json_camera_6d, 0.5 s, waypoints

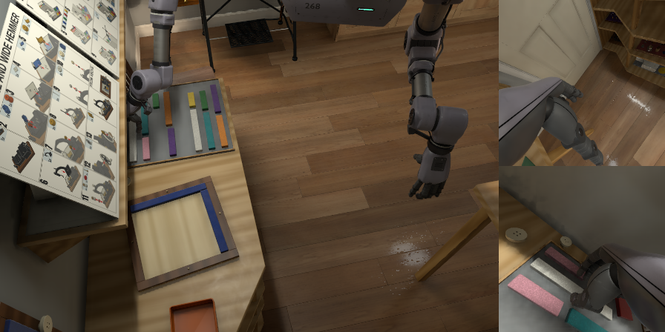R -416 -122 1336, 4 57 82, -98 20 -9, 33, tips 15 23 124, 23 70 125, 5 71 125, -11 40 66, -27 37 59. L 499 28 1138, 8 21 97, 12 -97 20, 96, tips 15 12 123, 26 -105 124, 5 -106 125, -16 -106 122, -40 -102 103. Base. Camera 1881, -3 -57 -82
{"right": {"position": [-0.416, -0.122, 1.336], "rotation": [0.218, 0.798, -0.562, -0.975, 0.202, -0.091], "gripper": 0.033, "thumb": [0.015, 0.023, 0.124], "index": [0.023, 0.070, 0.125], "middle": [0.005, 0.071, 0.125], "ring": [-0.011, 0.040, 0.066], "little": [-0.027, 0.037, 0.059]}, "left": {"position": [0.499, 0.028, 1.138], "rotation": [-0.990, -0.098, 0.098, 0.115, -0.973, 0.200], "gripper": 0.096, "thumb": [0.015, 0.012, 0.123], "index": [0.026, -0.105, 0.124], "middle": [0.005, -0.106, 0.125], "ring": [-0.016, -0.106, 0.122], "little": [-0.040, -0.102, 0.103]}, "base": [0.000, 0.000, 0.000]}

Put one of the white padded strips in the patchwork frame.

{"right": {"position": [-0.425, -0.125, 1.348], "rotation": [0.209, 0.803, -0.558, -0.977, 0.187, -0.097], "gripper": 0.032, "thumb": [0.015, 0.023, 0.124], "index": [0.023, 0.071, 0.125], "middle": [0.005, 0.071, 0.125], "ring": [-0.011, 0.040, 0.065], "little": [-0.027, 0.037, 0.059]}, "left": {"position": [0.499, 0.029, 1.138], "rotation": [-0.990, -0.097, 0.099, 0.115, -0.973, 0.200], "gripper": 0.096, "thumb": [0.015, 0.012, 0.123], "index": [0.026, -0.105, 0.124], "middle": [0.005, -0.106, 0.125], "ring": [-0.016, -0.106, 0.122], "little": [-0.040, -0.102, 0.103]}, "base": [0.000, 0.000, 0.000]}
